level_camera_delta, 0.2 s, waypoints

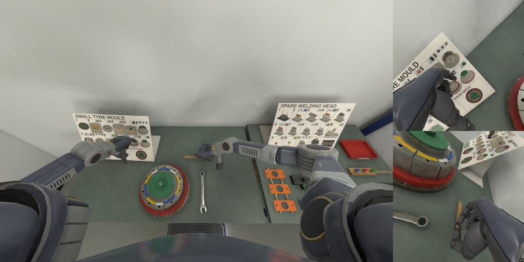R 44 770 321, 0 100 0, -96 0 27, 6, tips 18 32 107, 18 61 108, 7 45 65, -10 42 57, -21 41 52. L -335 639 310, 0 100 0, -18 0 -98, 72, tips 15 12 123, 15 -105 123, 6 -44 74, -10 -40 66, -21 -39 60. Base. Head 0 56. Camera 831, 0 83 56, 100 0 0

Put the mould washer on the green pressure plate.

R498468498500500500494t500503499i501497498m500500500r500500500l500500500 L500500500500500500501t500501500m500500500r500500500l500500500 B500500500
